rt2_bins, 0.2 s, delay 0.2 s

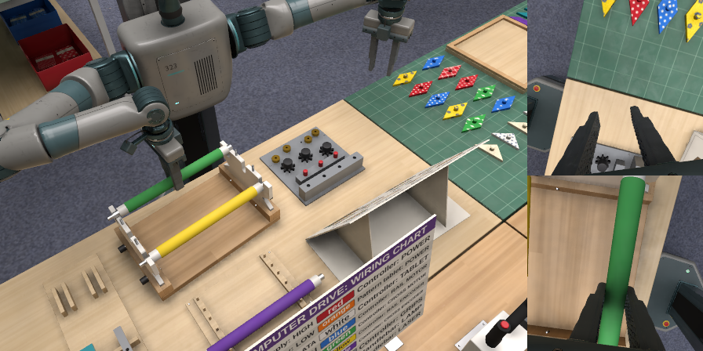R 420 -191 997, 0 0 -100, -99 -16 0, 27. L 397 499 1059, 0 0 -100, 87 50 0, 45. Base. Camera 1224 -318 1902, -58 28 -76, 49 87 -6

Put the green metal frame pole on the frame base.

0 128 128 121 128 128 128 255 128 128 128 128 128 128 165 128 128 128
